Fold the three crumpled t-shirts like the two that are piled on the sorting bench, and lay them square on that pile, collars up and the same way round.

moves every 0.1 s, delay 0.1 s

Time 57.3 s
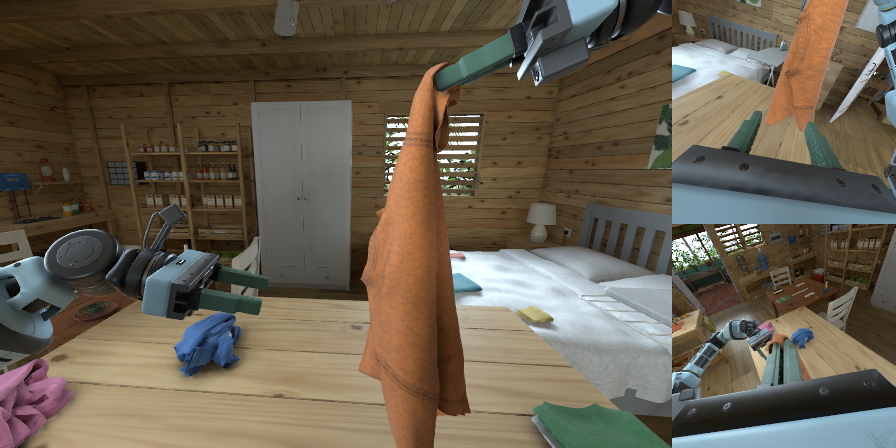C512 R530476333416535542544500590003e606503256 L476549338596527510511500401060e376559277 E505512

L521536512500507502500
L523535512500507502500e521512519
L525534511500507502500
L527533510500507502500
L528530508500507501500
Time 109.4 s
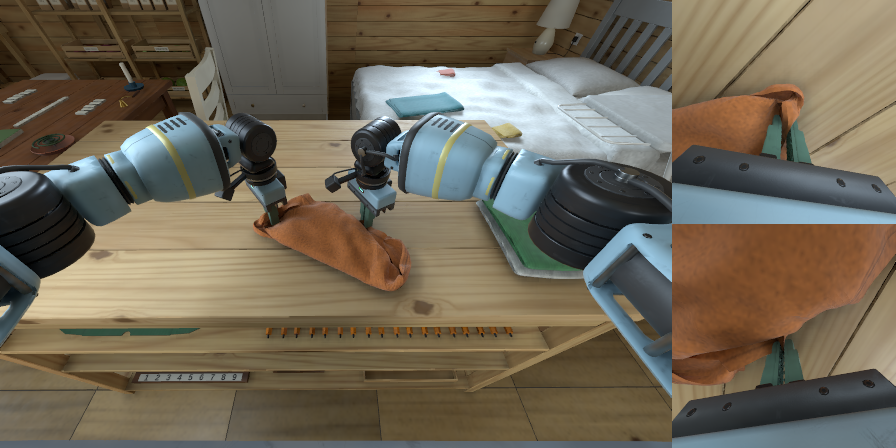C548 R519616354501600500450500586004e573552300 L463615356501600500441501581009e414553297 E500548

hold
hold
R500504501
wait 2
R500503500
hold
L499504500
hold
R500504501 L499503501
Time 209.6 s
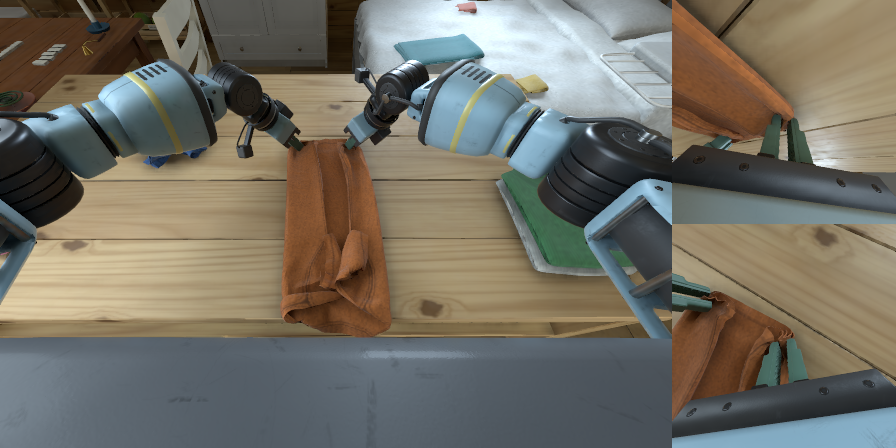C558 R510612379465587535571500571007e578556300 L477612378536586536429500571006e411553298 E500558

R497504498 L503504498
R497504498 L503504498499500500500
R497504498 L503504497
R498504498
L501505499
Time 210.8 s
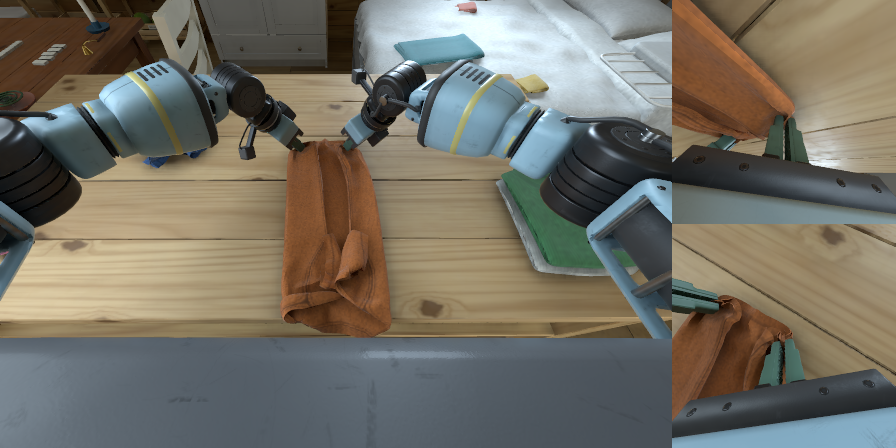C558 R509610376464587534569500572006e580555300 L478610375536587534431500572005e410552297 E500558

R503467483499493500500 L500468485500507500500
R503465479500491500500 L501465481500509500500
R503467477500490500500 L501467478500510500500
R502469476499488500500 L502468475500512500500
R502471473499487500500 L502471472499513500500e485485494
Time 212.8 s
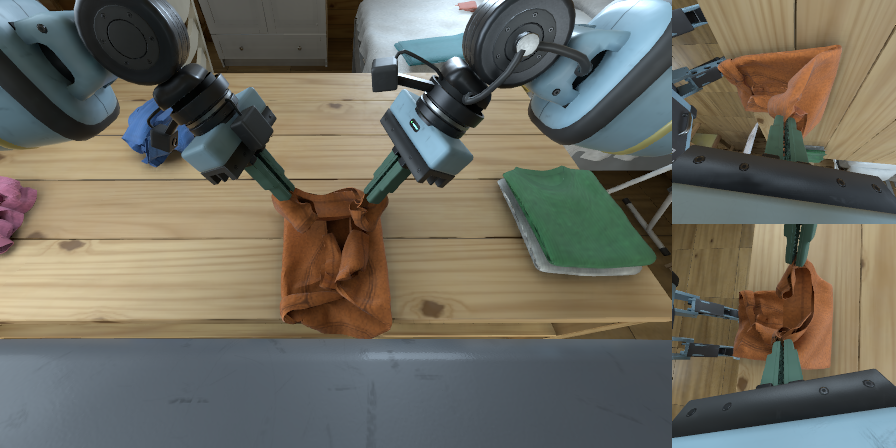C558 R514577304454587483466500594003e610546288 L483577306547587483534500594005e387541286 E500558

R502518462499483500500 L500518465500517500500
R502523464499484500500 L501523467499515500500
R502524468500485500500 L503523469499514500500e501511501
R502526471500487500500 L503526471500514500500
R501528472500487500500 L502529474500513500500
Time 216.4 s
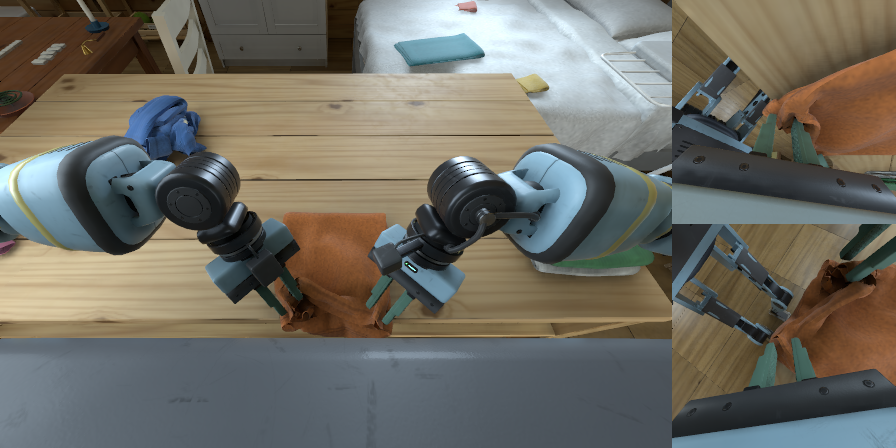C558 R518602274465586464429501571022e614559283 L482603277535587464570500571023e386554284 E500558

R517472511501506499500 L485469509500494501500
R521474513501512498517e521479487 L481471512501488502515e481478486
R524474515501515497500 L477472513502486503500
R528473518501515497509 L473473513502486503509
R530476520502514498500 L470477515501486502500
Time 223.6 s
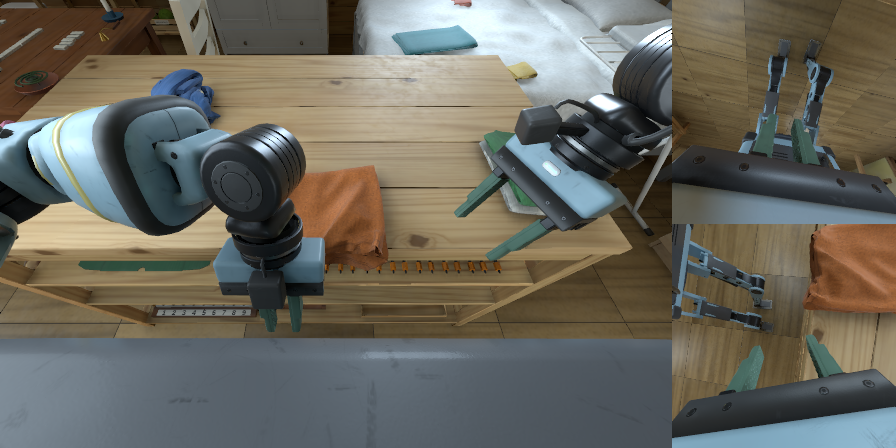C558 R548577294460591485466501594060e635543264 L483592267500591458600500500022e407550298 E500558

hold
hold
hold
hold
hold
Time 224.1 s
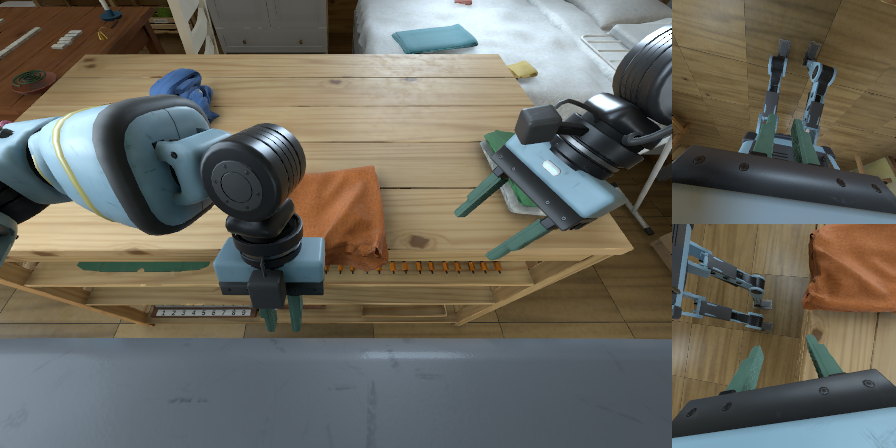C558 R548577293460591485466501594060e635543263 L483592267500591458600500500022e407550297 E500558

hold
E500496
E500489
E500486
hold
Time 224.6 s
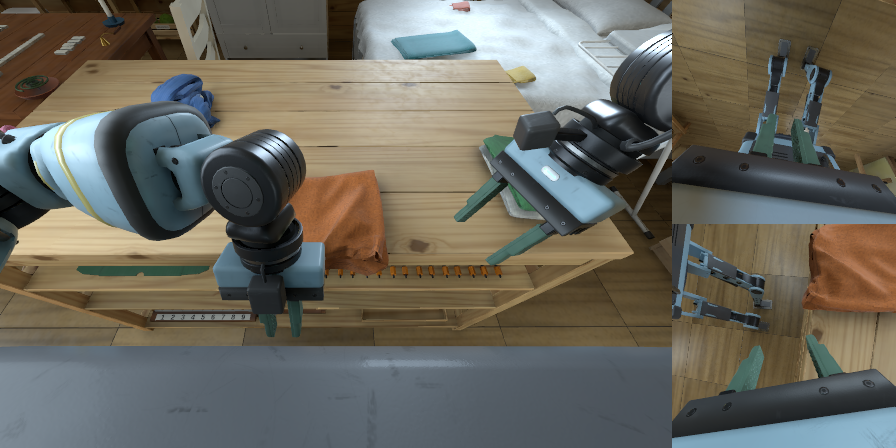C556 R548578293460591485466501594060e635543262 L483593266500591458600500500022e407551296 E500556

hold
hold
hold
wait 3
R500501500502498501500 L498500502501500498504
R499501501504495502505 L497500503502500497500
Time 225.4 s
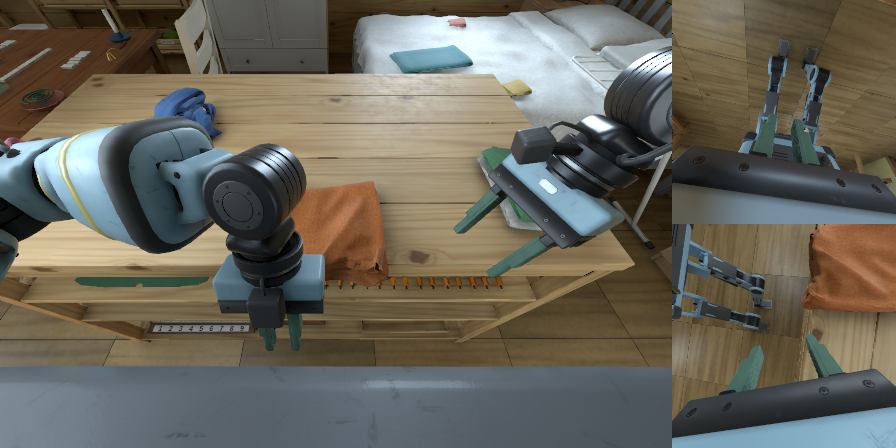C555 R548578293460590485466501594060e635544262 L483593266500591458600500500022e406551296 E500555

R498501501506492503500 L496500504503499495500
R497502501508490504500 L495500506504499493505
R496503501510489505500 L494501508505499491500
R495504501511488506500 L494501508505499490503
R495505501511487506500 L494501508505499490500
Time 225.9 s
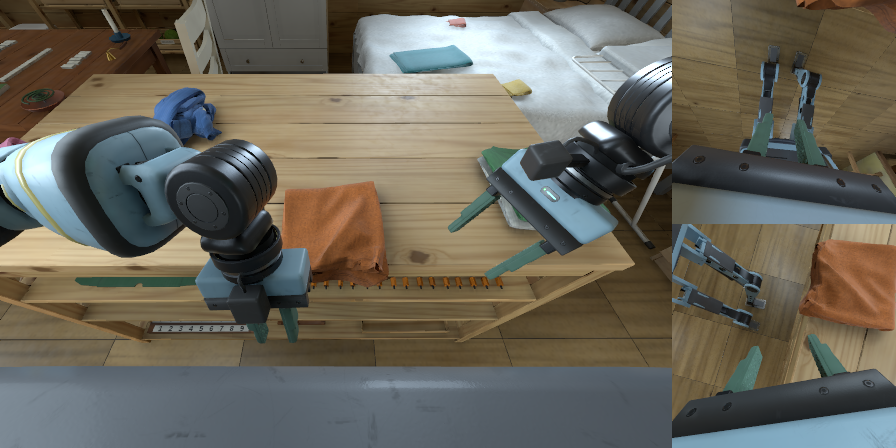C555 R547580293456589490451485586065e637545259 L481594269512593464599487501034e396553291 E500555

R496506502512487506503 L494501508505499491504
R496506501512487506500 L494501509505499491500
R495506500511487505500 L494500509505499490504
R494506501511487505500 L494500509506499490500
R494507501511487506504 L495501509506499490504
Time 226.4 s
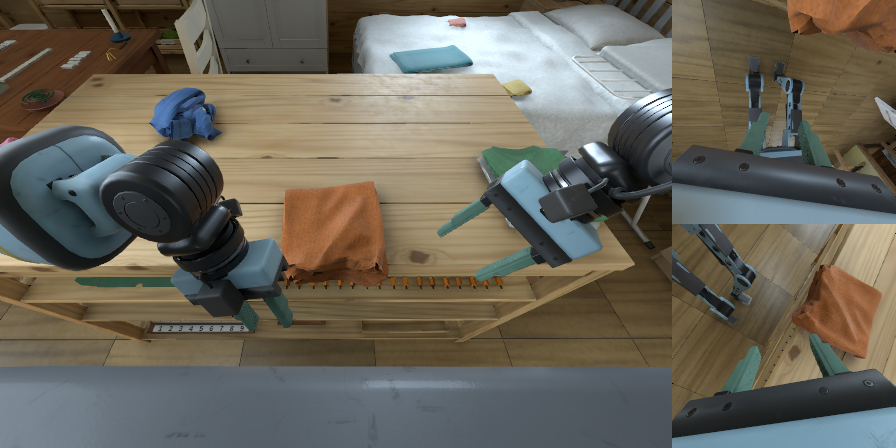C555 R544583294448585497435462566068e638548256 L477594274530592474595469500042e384555281 E500555

R494508500511487506500 L496502509505499491500
R494509500511487506500 L496502509505499491504
R494508501511487506500 L495502509505499490500
R495508500511487506505 L495502508505499490504
R494508500511487506500 L496502509506499490500
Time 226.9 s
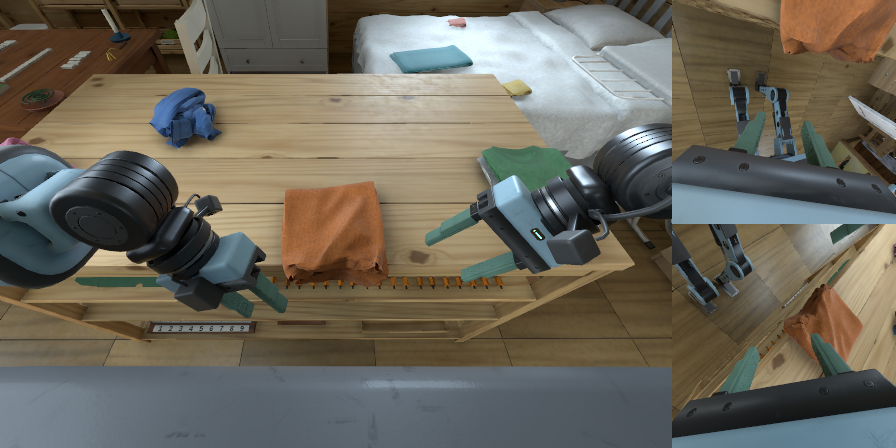C555 R541587294439579501427443538077e640551252 L475595279546587483588453498054e374557271 E500555

R494508499511487506500 L498502509506499490504
R494508500511487505500e501502497 L499502509505499490500
R493509500511488505503 L499502509505498491504
R492510500510491506500 L499503509505496490500
R493511499508496507500 L499504508504494489505
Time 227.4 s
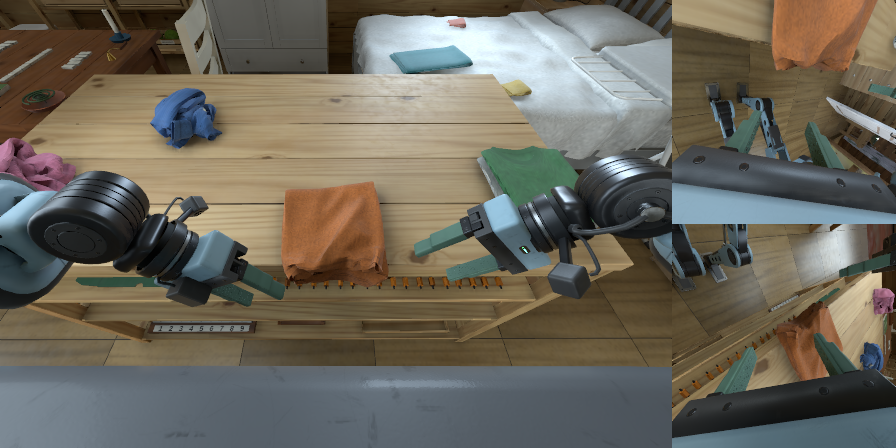C555 R537592294431572501428431508080e640555250 L474596284561579493579438495062e367559260 E500555

R493510500505503509500 L500505509503491488500
R492511500503509510500 L500507510502488488506
R492513501502511510500 L500509511502487488500
R492514501502511510503 L500510511502486487505
R492514502502511510500 L499512511502486487500
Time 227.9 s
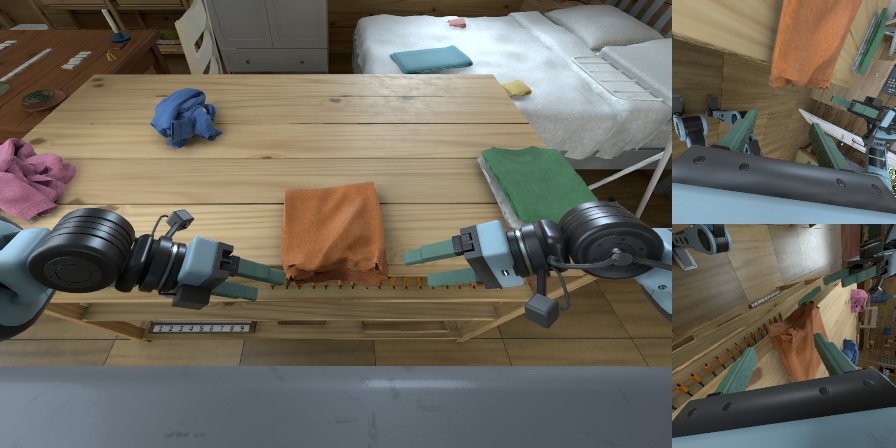C555 R533599294421559514441419508080e641558245 L474600289577563510563423505078e362561249 E500555

R491514502502511509500 L498513510502487488504
R491514502502511509500 L499513510502488489500
R492514502501509508500 L499511510502489490500
R494511501501507506500 L499509508501491492500
R496507501501505505500 L500507506501494494500
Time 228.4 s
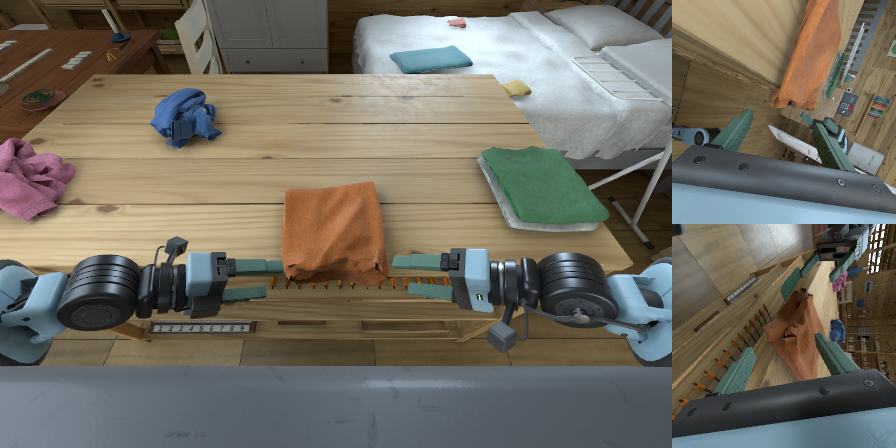C555 R529606295416545531457411515083e641564242 L474606294584546530543411515082e361565242 E500555

R498503500 L500503504501497497500
L500501502500499499505
R500501500
hold
R500500500 L500500500500500500497
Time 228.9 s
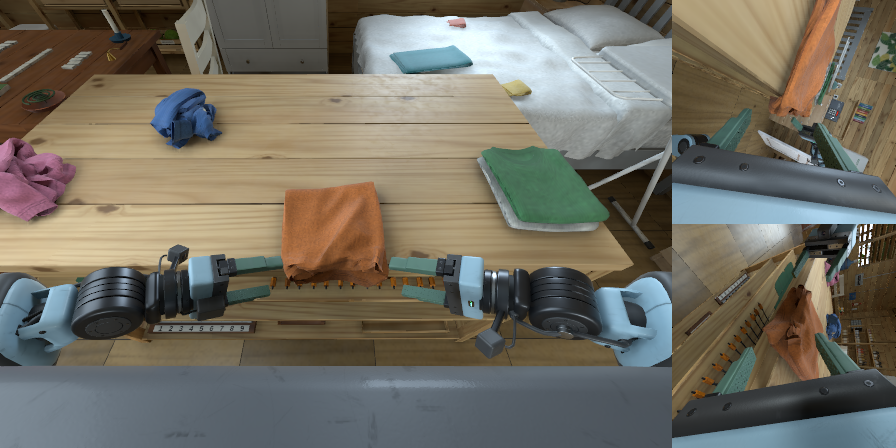C555 R528608295416542534461409516083e640566241 L474608296584542534539409516087e361567241 E500555

hold
hold
hold
R496506501500500500504 L504505500500500500504
R491511502500500500509 L509511501500500500508
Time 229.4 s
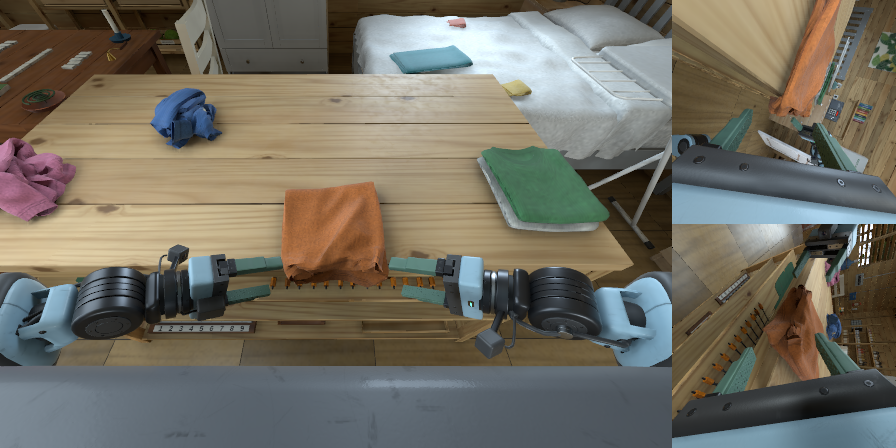C555 R527608296416542534461409516083e640567242 L474608296584542534539409516086e362568242 E500555

R488513503 L513513502
R486512505 L514512503
R484510506 L516510504
R484508506e488519510 L516508506
R484506506 L516506506e512517511
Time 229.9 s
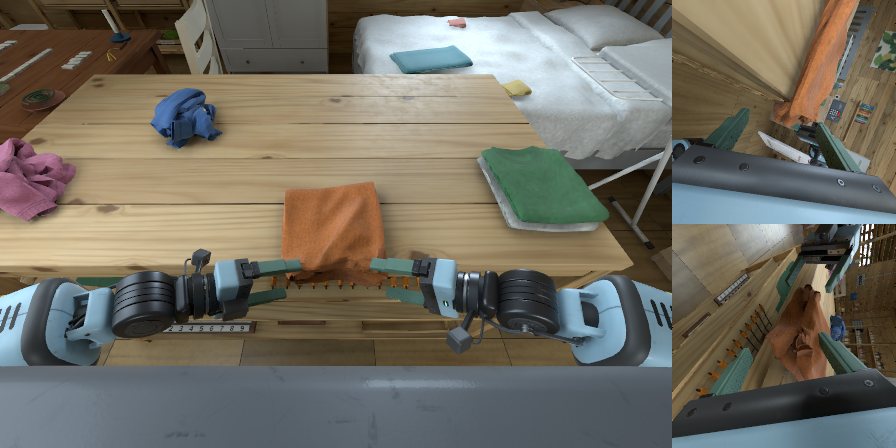C555 R519614298416542534461409516092e634577246 L482614298584542534539409516092e368579245 E500555

R485505506 L514505506
R490503504 L509502504
hold
hold
hold
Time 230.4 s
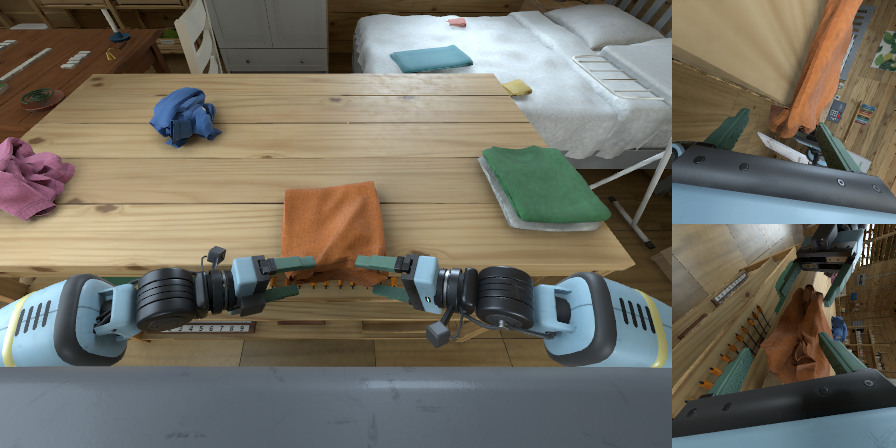C555 R515615300416542534461409516092e631582248 L486615299584542534539409516092e371582248 E500555

R500500501500500500497 L501500501500500500497
R499500502 L502500503
R498499503500500500488 L503499504500500500485
R499498503500500499500 L503497503500500501500
R500496501500500498493 L501495502500500502493
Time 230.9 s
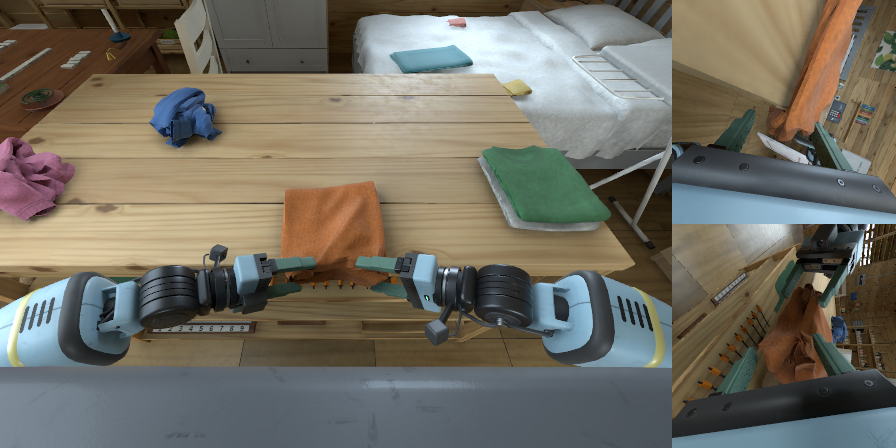C555 R515615301416543534460410516077e630582249 L487615300584542534539409516077e372582249 E500555

R500494500 L500494500499501502500
R500493500499499499500 L499495499
R501494500499499499494 L500495499499501501494
R500494499 L500495500
R500495499500500499500 L499495499500500501500
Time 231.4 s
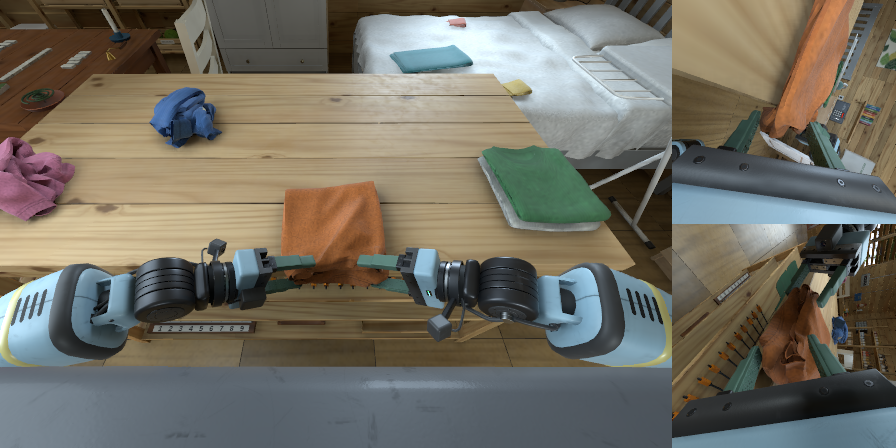C555 R515612300417545532458411516064e631580250 L487612300583545532542411516064e371580251 E500555

R500495499499499499493 L499495499500500501494
R500494499499499499500 L499494499
R501494499500500499494 L500494500499501501493
R501495498500500499500e502494502 L500494499499501502500
R501495498499499499500 L499494498
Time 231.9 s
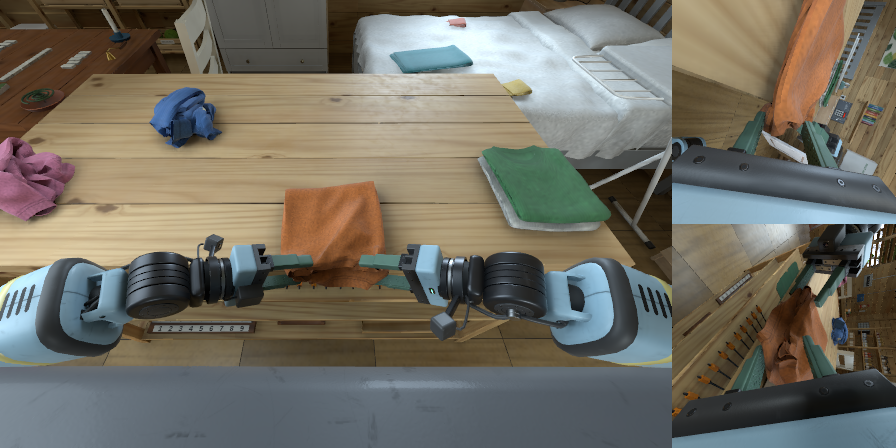C555 R515609300417547531456412517052e631578252 L487609300583547531544412517052e371579252 E500555

R501494499500499498488 L499495499500500501488
R501495499 L499495499500501501500
R501495499499499498496 L500495499499501502496
R501496500 L500496501499501502494
R501498504 L500497504500500501490
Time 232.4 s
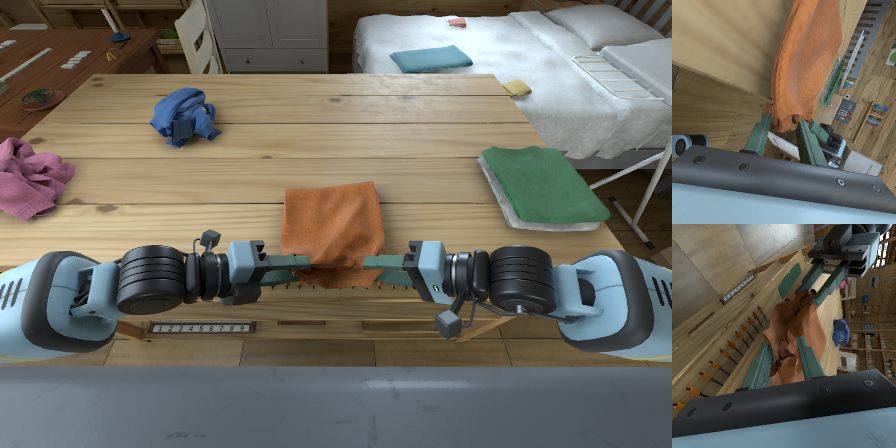C555 R516606299418550530453413517036e632575253 L486606300582550530547413517034e370577253 E500555

R501500506 L500499506
R500499506 L501500506500500500508
R500499506 L501501505
R500501506500500500476 L500502504500500500490
R499504503 L500503503500500500490
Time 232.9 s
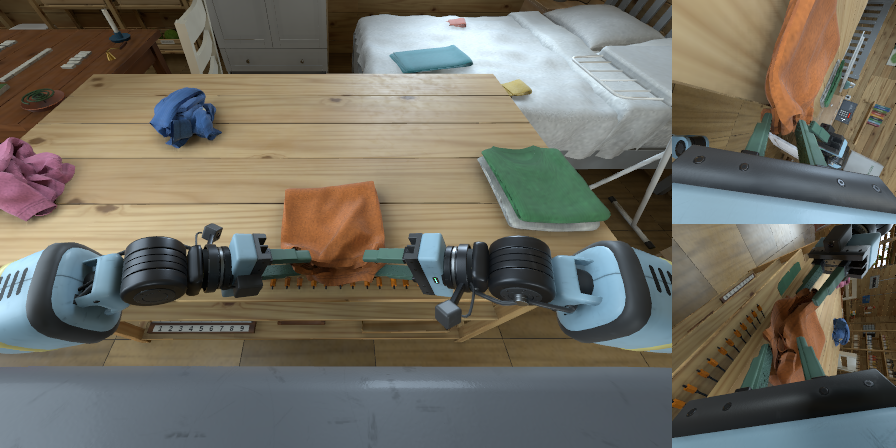C555 R516606302418550529453413517032e631575255 L487606302581550530547413517030e371577255 E500555

R499504501 L500503502500500500490
L500502501500500500491
L500501500500500500490
hold
hold
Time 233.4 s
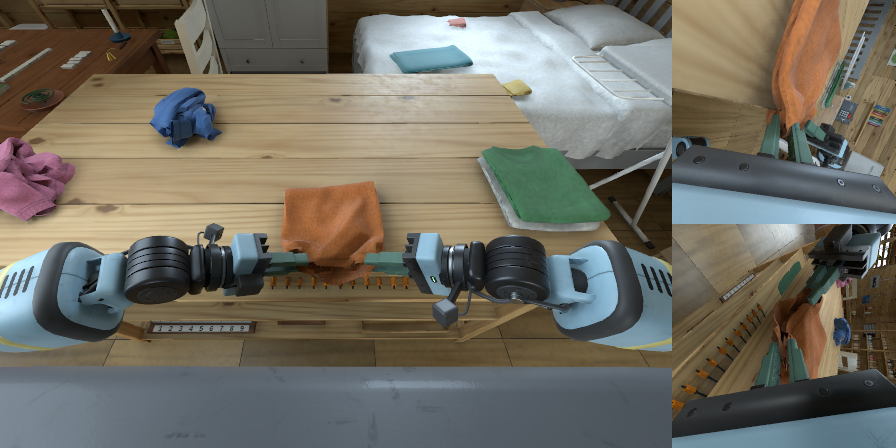C555 R516607303418550529453413517012e631575255 L487607303581550530547413517013e371577255 E500555

L500500500500500500497
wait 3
R500500500500500500494 L500500500500500500494
R500500500500500500494 L500500500500500500494
R500500500500500500495 L500500500500500500495
L500500500500500500495
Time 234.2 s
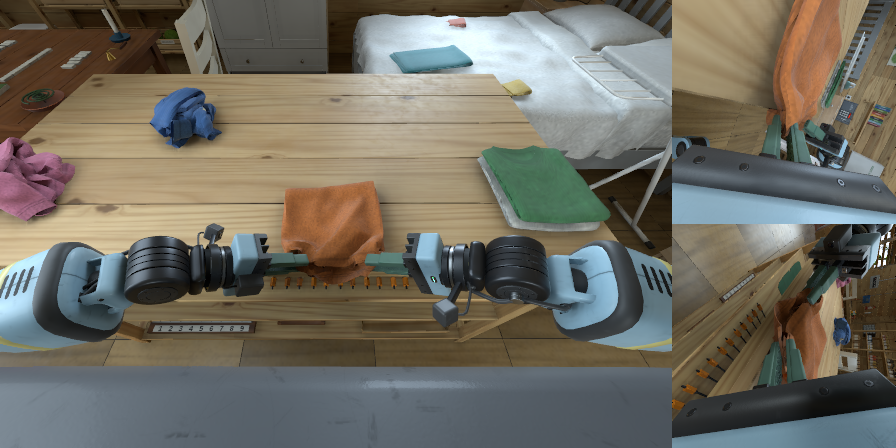C555 R516607303418550529453413517008e631575255 L487607303581550530547413517009e371577255 E500555

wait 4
R500496501496502501500 L500495501496498498500
R500490502492503503500 L500490503492497497500
R499484503488504505500 L499485503488496495500
R500481504485505506500 L500483503485495494500
R500480504484506506500 L500481504483494494500
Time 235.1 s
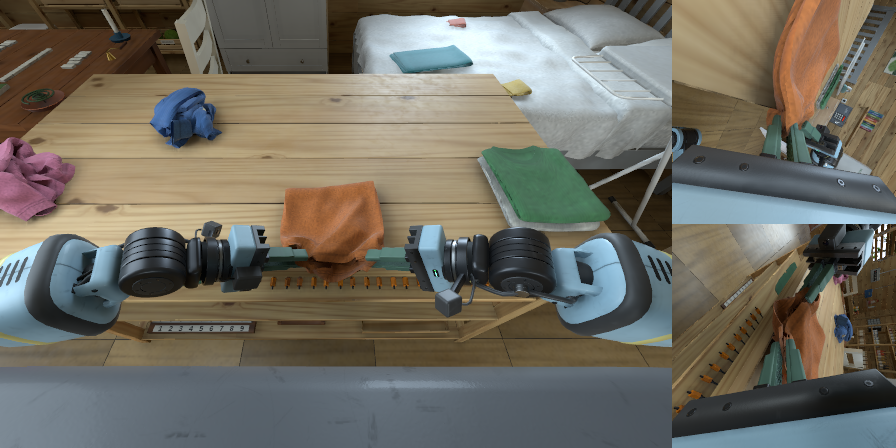C555 R516602304417549527459414531008e631573256 L486603304583549527541414531009e371575256 E500555

R501480504483506506500 L500479506483494494500
R501480505483505506500 L500479506484495493500
R501479507483505507500 L500479507484495493500
R500479508483505506500 L499479507483495494500
R500478509483505505500 L499477508482495495500
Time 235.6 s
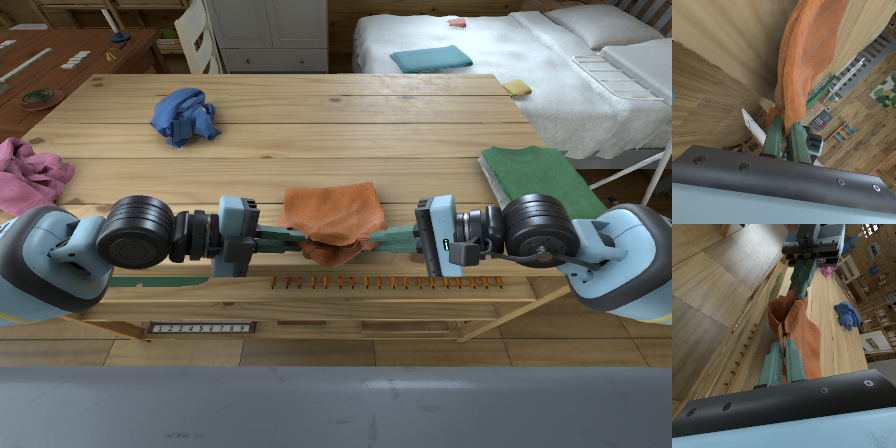C555 R516591307414547520473425560007e631570259 L486591307586547521527424560009e371571260 E500555

R500477510483505504500 L499476510482495496500
R501476511483505504500 L498476511483495496500
R502475512483505504500e497490511 L498476513483495496500
R502474513483504505500 L499474513483496495500
R501474513483504505500 L500473513483496495500e506490513
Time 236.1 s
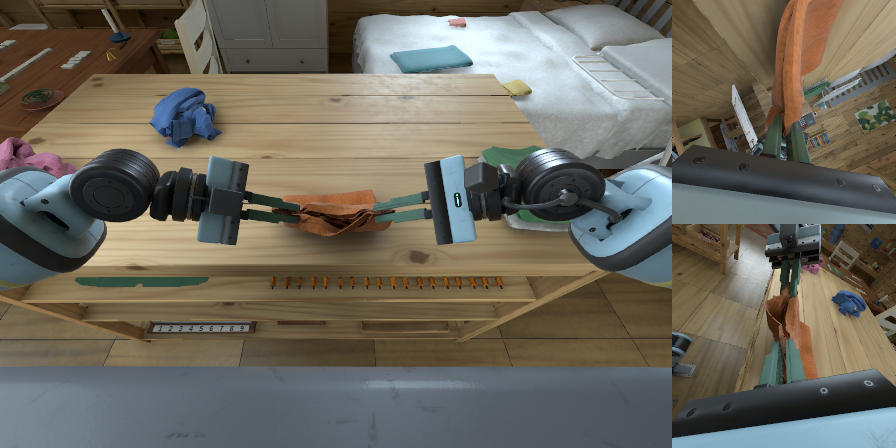C555 R517578312412546513485446583007e629565265 L486578313588545513515446583009e373568265 E500555

R501473514483505505500 L500472514483495496500
R500472515483504504500 L500470514483496496500
R501471517484503504500 L499470514483497496500
R500469519485503503500 L499470517485497496500
R501468520486503503500 L500470519487497497500
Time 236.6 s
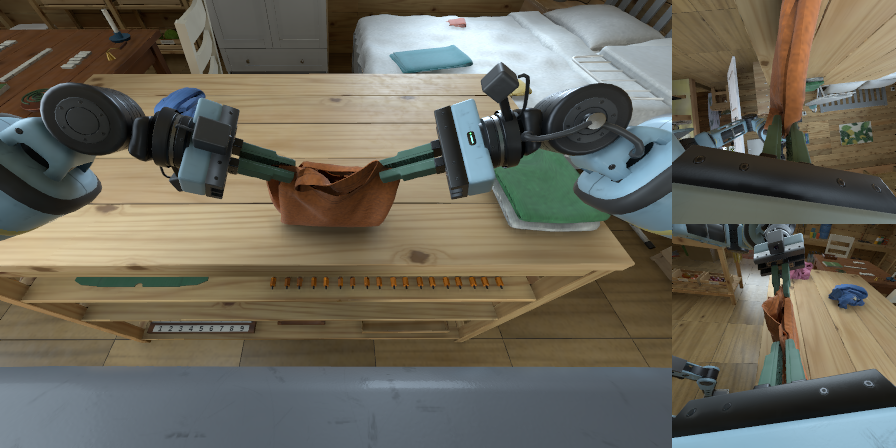C555 R517563321409541506495474596007e624561272 L485563320591541506505474596008e378563273 E500555

R501467519487502503500 L500468518487498497500
R501466516488502503500 L500466515487498497500e511485515
R501465511490502503500 L500465510490498497500
R502464506492501503500 L501463505493499497500
R501465501495501503500 L500463502495499497500
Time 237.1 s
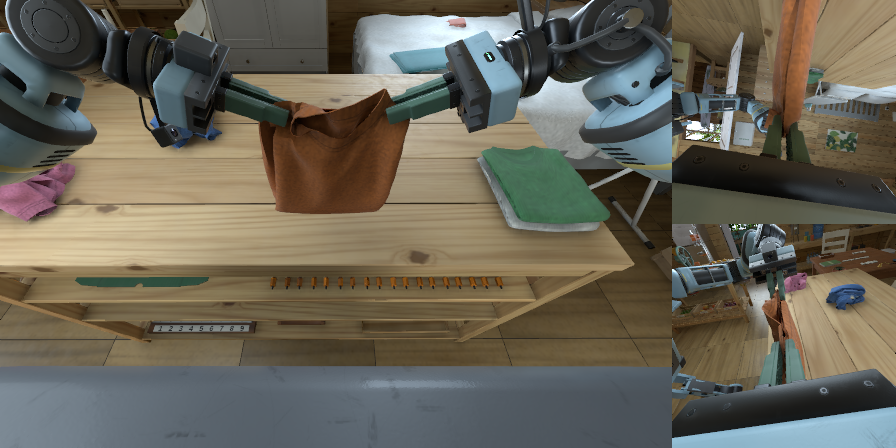C555 R518545329407537501499495600007e619555280 L485545328593537501501495600008e383556280 E500555

R500465499498501502500 L499463500497499498500e503482507
R499470499498501502500e498484505 L499470500498499498500
R499477499 L500477501
R500488500 L501487501
R500497500
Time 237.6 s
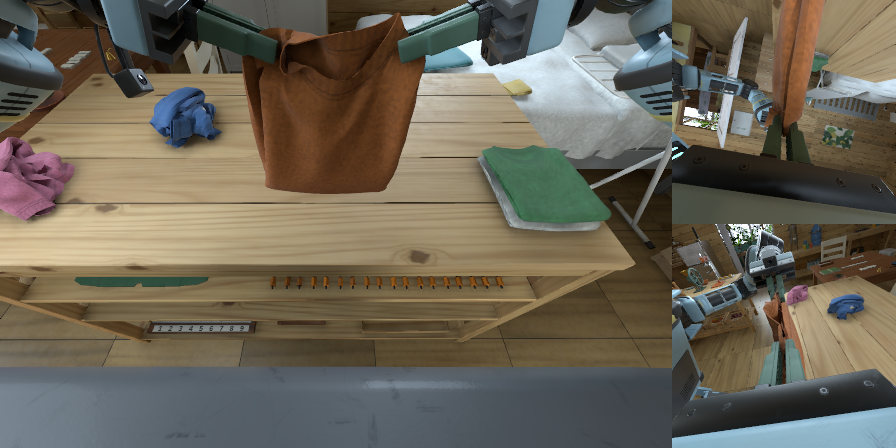C555 R518529328406534500500500600007e618548282 L485528328594534500500500600008e385549283 E500555

hold
hold
hold
L500500500499500500500
hold
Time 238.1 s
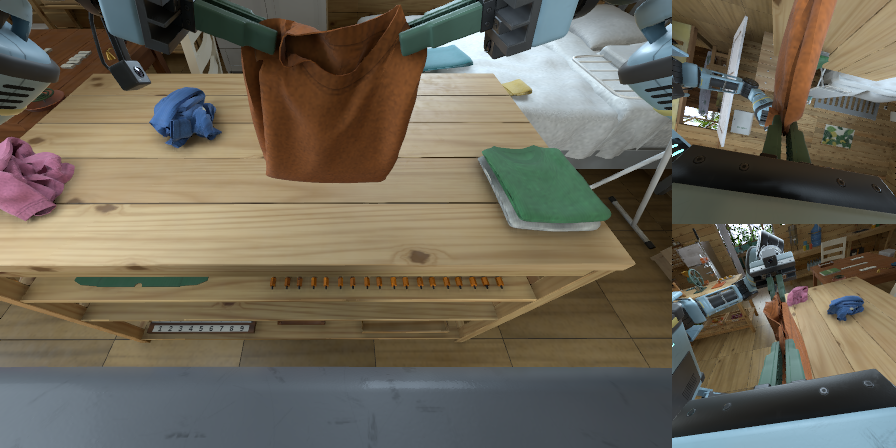C555 R518529328406534500500500600007e618548282 L485528328594534500500500600008e385549283 E500555

hold
hold
hold
hold
hold
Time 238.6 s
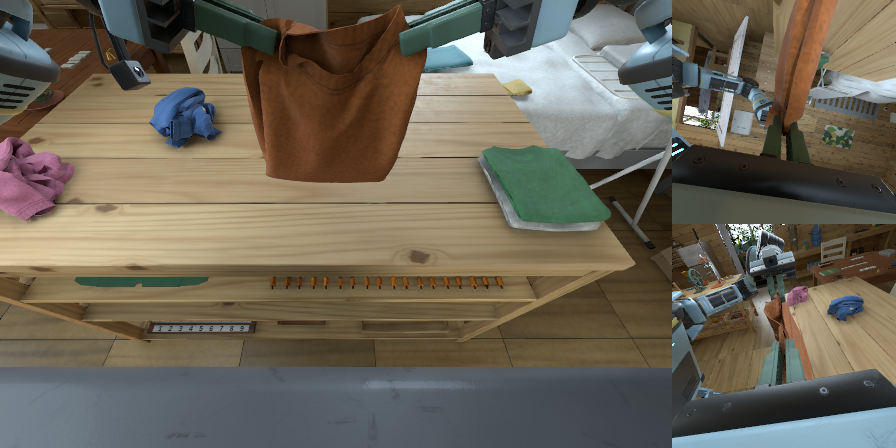C555 R518529328406534500500500600007e618548282 L485528328594534500500500600008e385549283 E500555

hold
B501498500
B501495500
B502491500
B502489500
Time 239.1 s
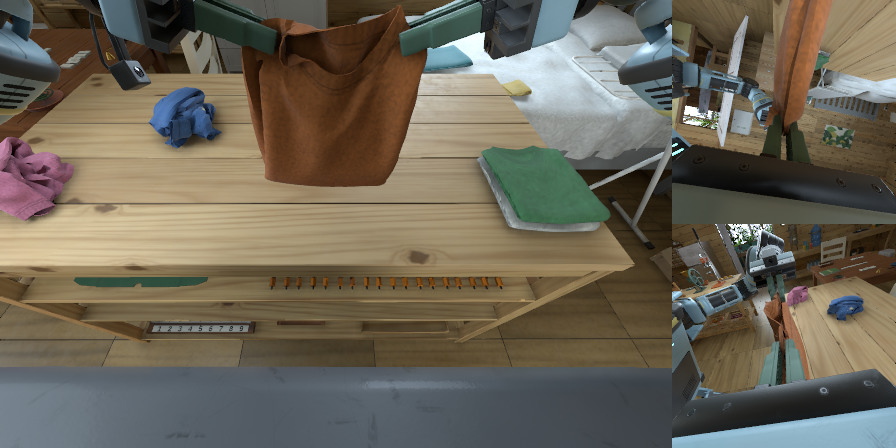C555 R518529328406534500500500600007e619548282 L485528328594534500500500600008e386549283 E500555

B502486500
B503484500
B503481500
R501500501 B504478500
B504476500
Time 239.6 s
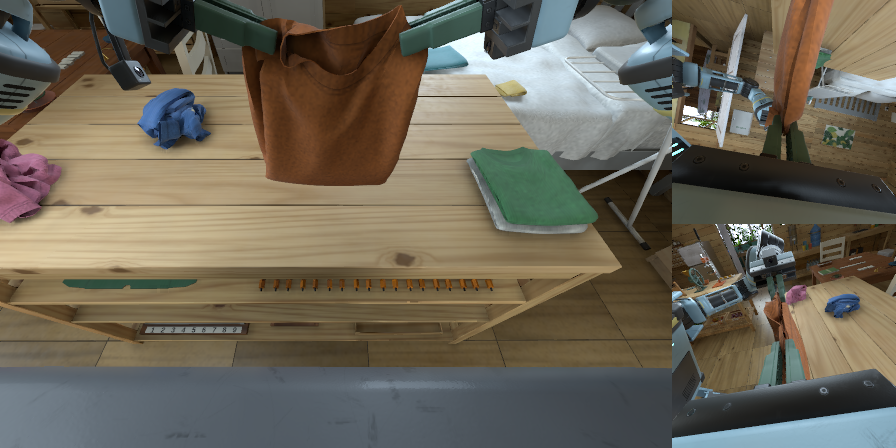C555 R518529328406534500500500600007e619548282 L485528328594534500500500600008e387549283 E500555

B504474500
B505472500
B505470500
B505468500
B506466500
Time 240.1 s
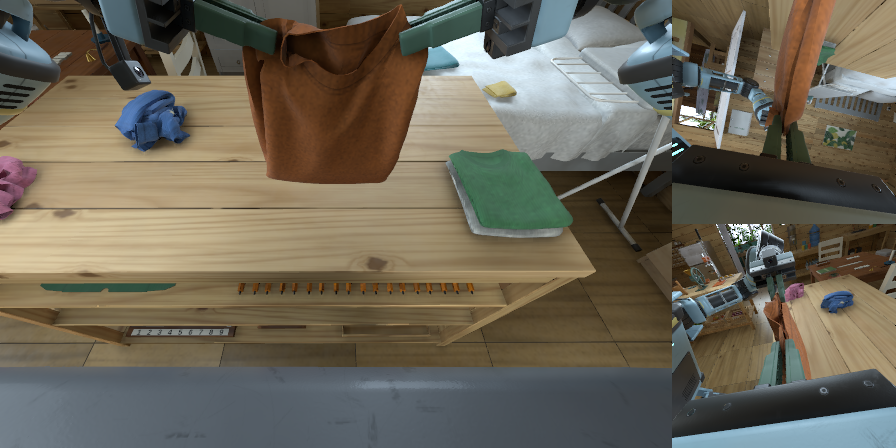C555 R518529328406534500500500600007e620548282 L485528328594534500500500600008e387549283 E500555

B506464500
B506463500
B506463500
B507462500
B507461500
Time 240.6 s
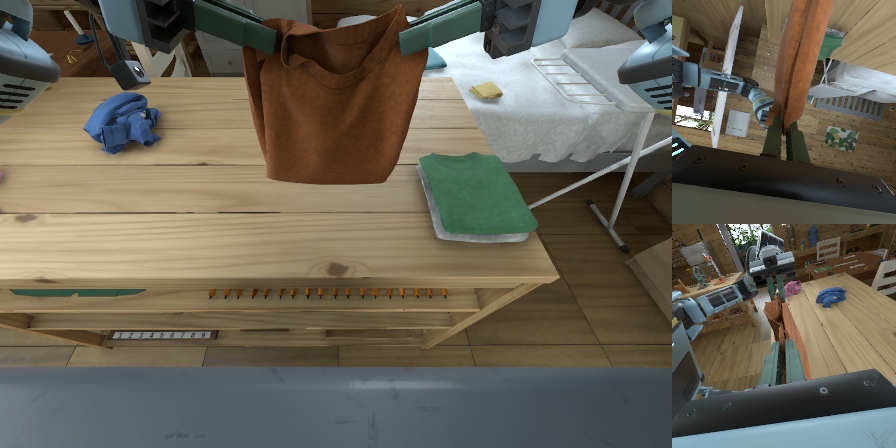C555 R518529329406534500500500600007e620548282 L485528328594534500500500600008e387549284 E500555

B507460500
B507459500
B507459500
B507460500
B507461500
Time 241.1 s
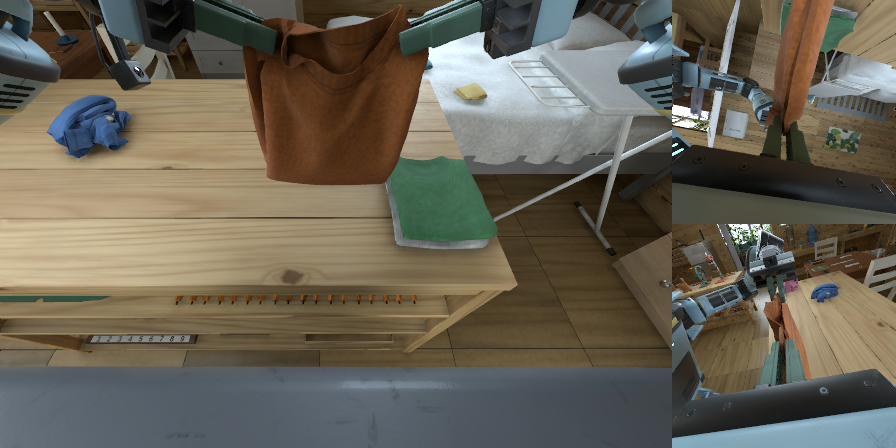C555 R518529329406534500500500600007e620548282 L485528328594534500500500600008e387549284 E500555

B506462500
B506462500
B506462500
B506463499
B506465499
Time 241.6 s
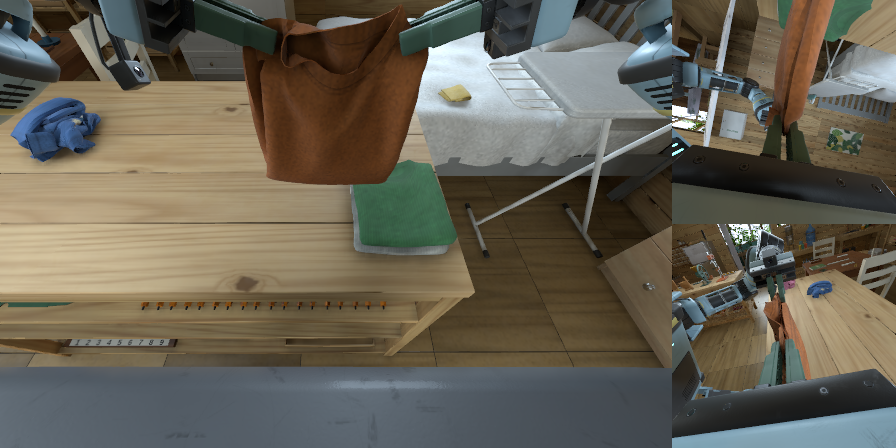C555 R518529329406534500500500600007e620548282 L485528328594534500500500600008e387549284 E500555

B506467500
B506468501
B505470500
B505472500
B504475500
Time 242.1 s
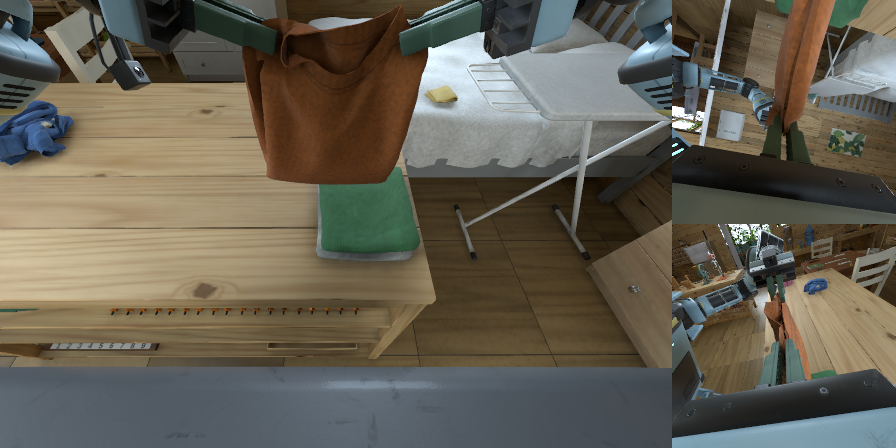C555 R518529329406534500500500600007e619548282 L485528328594534500500500600008e386549283 E500555

B504477500
B503479500
B503482500
B503484500
B502487500
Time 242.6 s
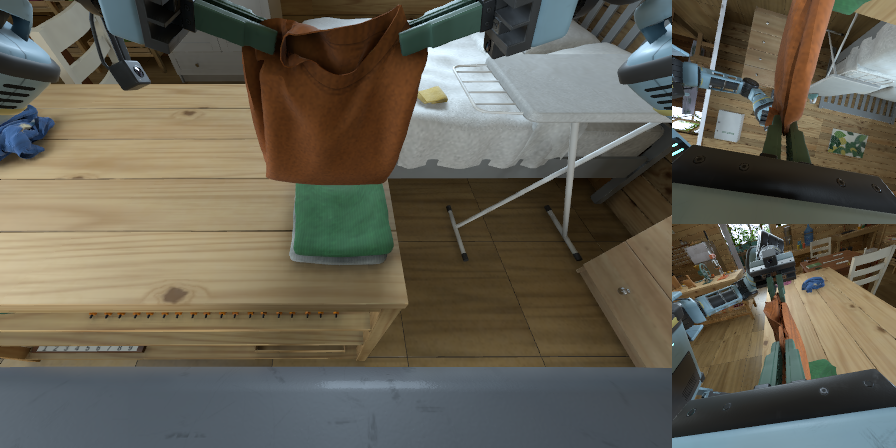C555 R518529329406534500500500600007e618548282 L485528328594534500500500600008e386549283 E500555

B502490500
L499500499 B501493500
B501495500
hold
hold
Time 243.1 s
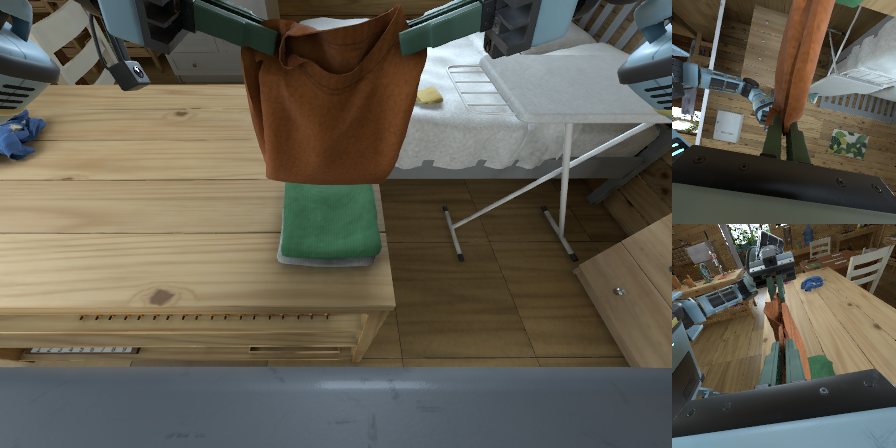C555 R518529329406534500500500600007e618548282 L485528328594534500500500600008e385549283 E500555

hold
hold
hold
R500501499 L500500499
R501504492 L500502492
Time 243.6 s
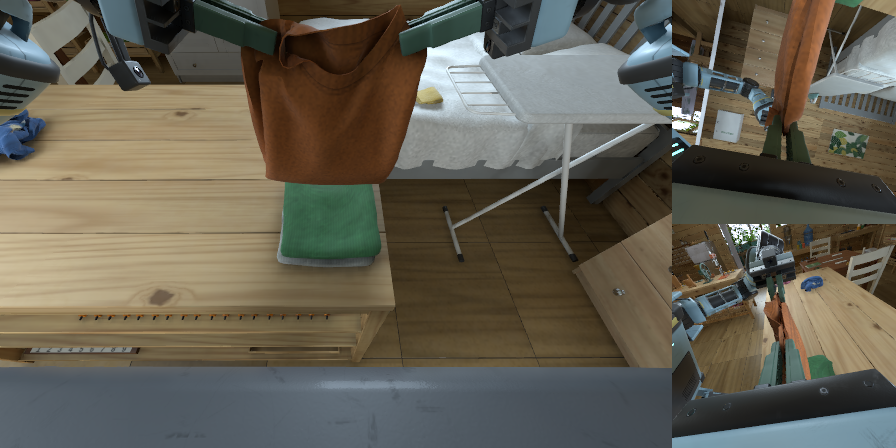C555 R518529328406534500500500600007e618548282 L485528328594534500500500600008e385549283 E500555

R501507483 L500505484
R501510476 L501510479
R501514473 L501514476
R501517474 L502518476
R501518477 L503519477
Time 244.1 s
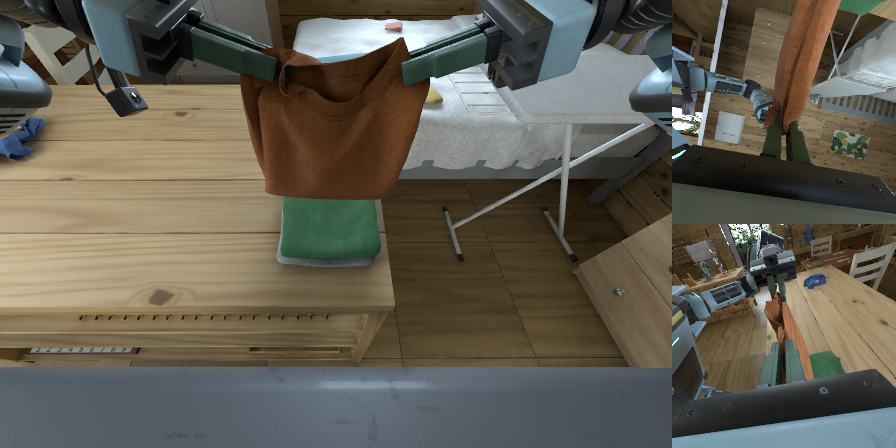C555 R518534318406534500500500600007e625551275 L486533318594534500500500600008e379553277 E500555

R501520480 L502522479e488506486
R500522482499499500500 L501523482
R500525486498500500500 L501524485498500500500
R500527489497501500500 L501527488497499500500
R500527494495501499500 L500527493495498501500
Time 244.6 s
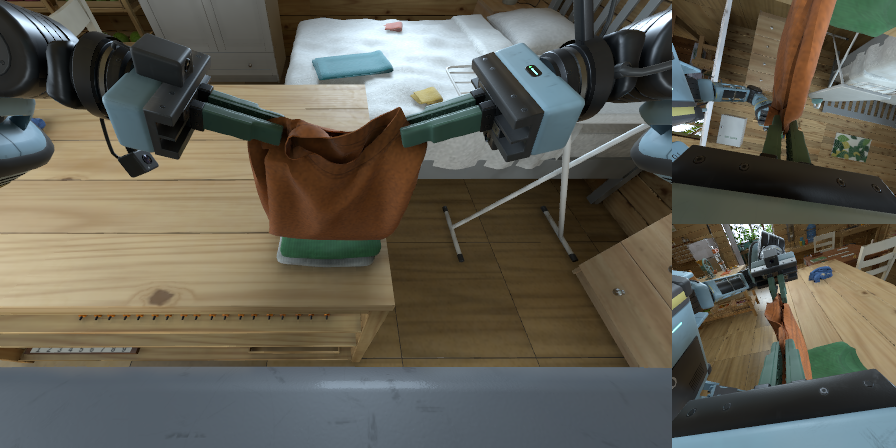C555 R518546308406534500501501600007e630556267 L487546309594534500499502600008e374557270 E500555

R500527499492502499500 L499527499492498501500
R500525509488503499500 L498525509488497501500
R500523518485504499500e494505506 L498522518485496501500
R498519523485504499500 L497518523485496501500
R497516525486504499500 L497516525486496501500
